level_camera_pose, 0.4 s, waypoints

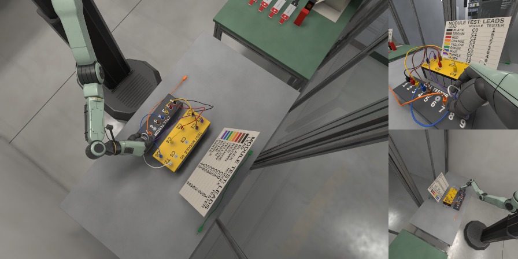R -241 1173 227, 24 80 55, 92 0 -40, 13, tips 20 34 148, 21 79 150, 8 53 90, -14 49 80. Base. Camera 1289, 0 98 22, 100 0 0
R440793307524580555592500460013t500500500i500500500m500500500r500500500 B500500500

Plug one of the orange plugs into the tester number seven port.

R442784311524580555591501458016t500497500i499502500r501500500
